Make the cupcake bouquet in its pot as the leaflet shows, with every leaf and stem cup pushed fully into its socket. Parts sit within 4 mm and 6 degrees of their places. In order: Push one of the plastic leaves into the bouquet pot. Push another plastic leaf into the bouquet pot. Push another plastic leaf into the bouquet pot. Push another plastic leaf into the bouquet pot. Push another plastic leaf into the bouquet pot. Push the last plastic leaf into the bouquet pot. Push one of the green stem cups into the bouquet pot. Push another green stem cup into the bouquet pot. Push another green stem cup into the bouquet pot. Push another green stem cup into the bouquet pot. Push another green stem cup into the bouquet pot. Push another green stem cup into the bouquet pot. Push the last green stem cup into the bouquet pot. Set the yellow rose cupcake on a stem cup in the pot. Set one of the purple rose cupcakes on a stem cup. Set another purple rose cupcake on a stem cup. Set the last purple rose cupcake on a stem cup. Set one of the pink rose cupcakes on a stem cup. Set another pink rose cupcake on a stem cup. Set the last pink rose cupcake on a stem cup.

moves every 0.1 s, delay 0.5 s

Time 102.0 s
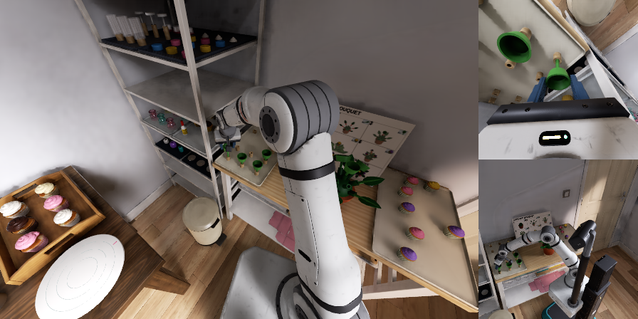C547 R484634396496593535402504479048e524535302

R553475479494505490500
R553476478494505489500
R554477478495505489500
R555477477495506490500
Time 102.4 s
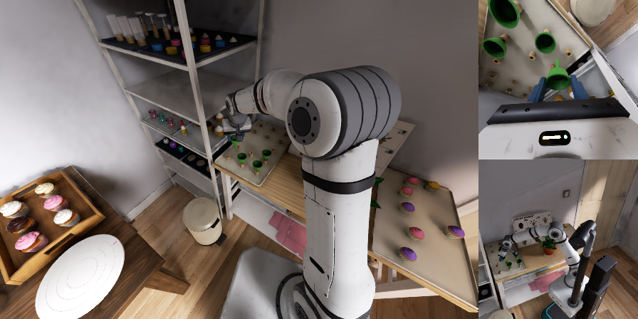C547 R499618390499594534402506480048e534526291

R556478476495506490500
R556481475494505489500
R557483474494505489500
R557488474494506489500
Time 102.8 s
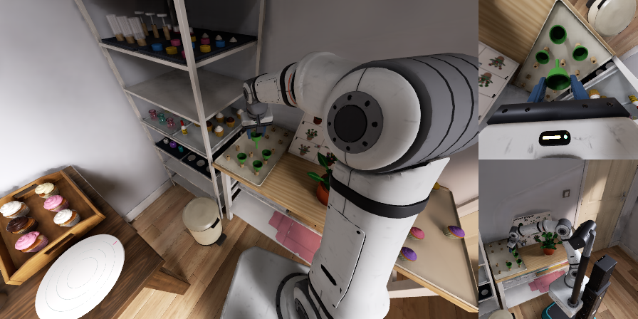C547 R522607382515595527403519486048e541522281

R556495474494506489500
R554504474494506488500
R550513475494505489500
R538520479496504492500
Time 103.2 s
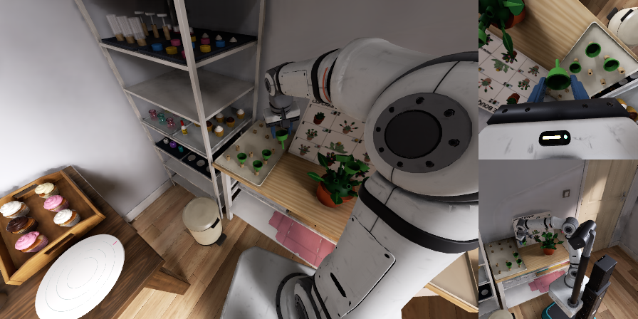C547 R546598372530594518406532492048e546519272

R526523485498502495500
R516520490
R510514494
R506508496
